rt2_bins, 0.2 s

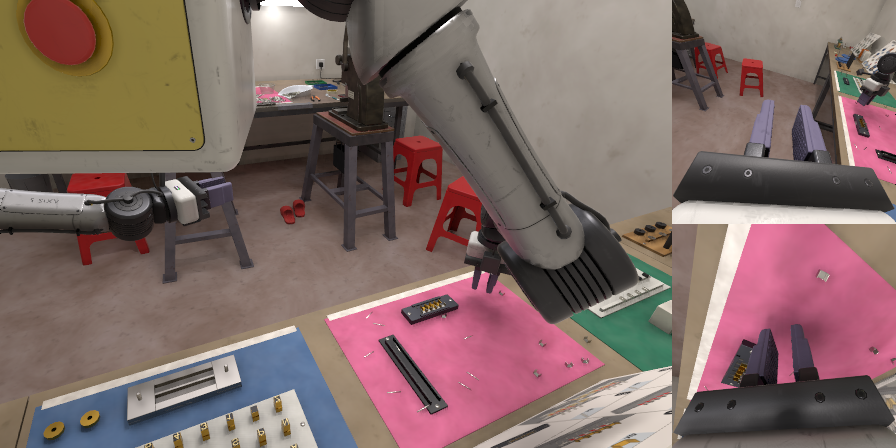R 251 -583 53, 0 0 -100, -49 -87 0, 18. L 371 -43 221, 56 -83 0, -83 -56 0, 24. Base. Camera -339 -189 554, 86 -11 -51, -10 -99 3

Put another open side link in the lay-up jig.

0 134 110 127 129 128 102 205 128 128 128 128 128 128 191 128 128 128
